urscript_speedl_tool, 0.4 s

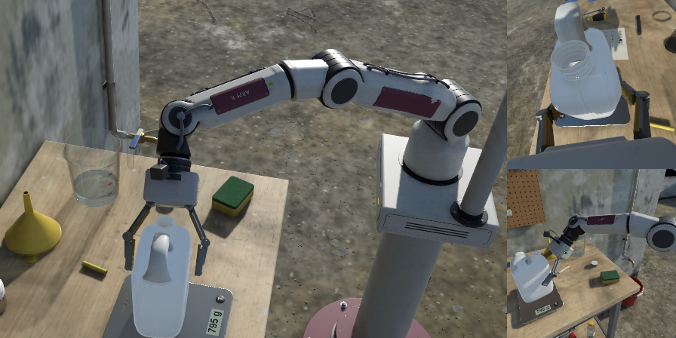R -81 920 805, -2 67 -75, -100 1 3, 115. Camera 1033, 6 64 77, 100 -9 0

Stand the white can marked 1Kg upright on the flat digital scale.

speedl(in_tool([0.000, 0.001, -0.150, 0.00, 0.00, 0.00]), a=5)
rq_move(28)
